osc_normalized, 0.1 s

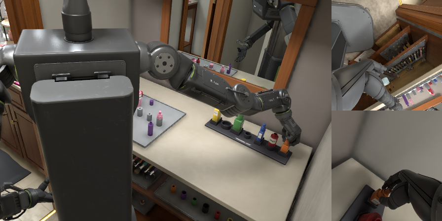R 75 -807 904, 0 0 -100, -85 -52 0, 15, tips 12 25 104, 20 53 105, 5 53 105, -9 35 48, -18 35 43. L 146 114 815, 64 -73 22, -5 25 97, 81, tips 13 10 103, 18 -89 104, 3 -90 105, -11 -90 102, -24 -88 86. Base. Camera -620 -2 1621, 78 -28 -56, -28 -96 8

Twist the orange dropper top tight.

[0.001, 0.000, -0.003, 0.000, 0.000, 0.093, 0.66, -0.003, -0.032, 0.006, 0.003, 0.016, 0.003, 0.000, 0.016, 0.004, 0.008, -0.008, 0.008, 0.000, 0.000, 0.000, 0.000, 0.000, 0.000, 0.000, 0.000, 0.000, -1.00, 0.000, 0.000, 0.000, 0.000, 0.000, 0.000, 0.000, 0.000, 0.000, 0.000, 0.000, 0.000, 0.000, 0.000, 0.000, 0.000, 0.000, 0.000]
